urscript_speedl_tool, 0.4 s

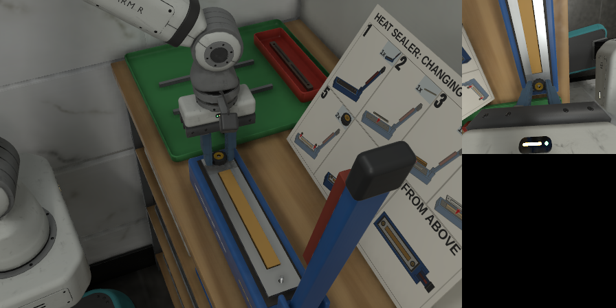R -27 628 633, 0 100 0, -95 0 -30, 27. Base. Camera 717, -1 70 71, 100 1 0

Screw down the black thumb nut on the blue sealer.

speedl(in_tool([0.000, 0.000, 0.000, 0.00, 0.00, 2.24]), a=5)
rq_move(204)
set_base([0.000, 0.000, 0.000])
